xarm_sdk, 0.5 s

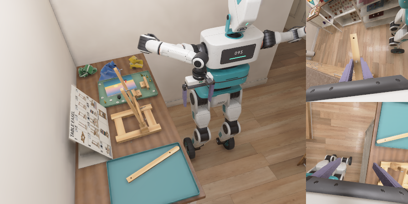R 320 -302 230, 0 0 -100, 0 -100 0, 128. L 288 481 272, 47 -34 -81, -88 -28 -38, 27. Base. Camera 1102 -645 1042, -72 9 -69, 21 97 -9
right.set_servo_cartesian([320.3, -301.9, 230.4, 180.0, -0.2, -0.1])
right.set_gripper_position(850)
left.set_servo_cartesian([287.5, 481.0, 271.7, -154.7, -25.7, -83.6])
left.set_gripper_position(178)
base.move(0.0, 0.0, 0.0)

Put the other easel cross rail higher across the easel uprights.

right.set_servo_cartesian([321.4, -301.9, 230.0, 180.0, 0.0, -0.1])
left.set_servo_cartesian([289.7, 480.3, 271.0, -154.9, -25.7, -83.6])
left.set_gripper_position(114)
base.move(1.5, 0.0, -5.0)
